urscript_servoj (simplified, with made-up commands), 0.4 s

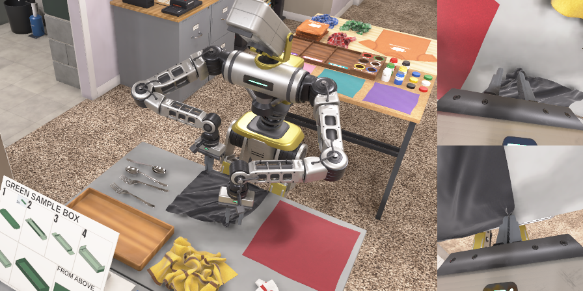R joints 67 39 -101 133 -121 85 -81, 250 -108 837, 0 0 -100, -1 -100 0, 2. L joints 70 31 -84 90 74 -85 80, 464 120 861, -1 -2 -100, 37 -93 1, 31. Torso joints 431. Base. Camera 1433 566 1952, -71 -38 -59, -50 86 5
right: servoj([1.1622, 0.6725, -1.7692, 2.3270, -2.1187, 1.4794, -1.4130])
right: rq_move(251)
left: servoj([1.2209, 0.5418, -1.4598, 1.5740, 1.2854, -1.4885, 1.3987])
left: rq_move(184)
set_torso([0.431])
set_base([0.000, 0.000, 0.0000])

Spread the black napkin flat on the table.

right: rq_move(255)
left: servoj([1.2166, 0.5404, -1.4621, 1.5782, 1.2750, -1.4810, 1.4050])
left: rq_move(177)
set_base([0.000, 0.000, 0.0001])
